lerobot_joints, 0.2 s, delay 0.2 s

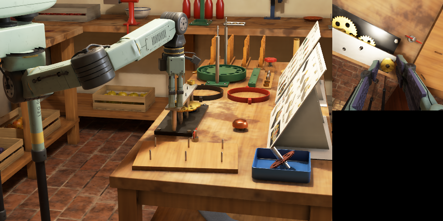R joints 17 105 -75 105 -71 100 46, 591 283 117, -1 0 -100, 71 -70 0, 37. Torso joints 588. Base. Camera 1512 -1152 603, -53 80 -29, 84 55 -1
{"j1.pos": 17.2, "j2.pos": 104.8, "j3.pos": -74.9, "j4.pos": 104.7, "j5.pos": -71.2, "j6.pos": 100.4, "j7.pos": 45.9, "grip.pos": 31, "t1.pos": 587.9, "forward.pos": 0.0, "left.pos": 0.0, "turn_left.pos": 0.0}

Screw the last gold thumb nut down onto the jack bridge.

{"j1.pos": 17.2, "j2.pos": 103.7, "j3.pos": -74.1, "j4.pos": 105.2, "j5.pos": -72.3, "j6.pos": 101.2, "j7.pos": -4.5, "grip.pos": 31, "t1.pos": 588.8, "forward.pos": -0.1, "left.pos": -0.1, "turn_left.pos": 0.0}
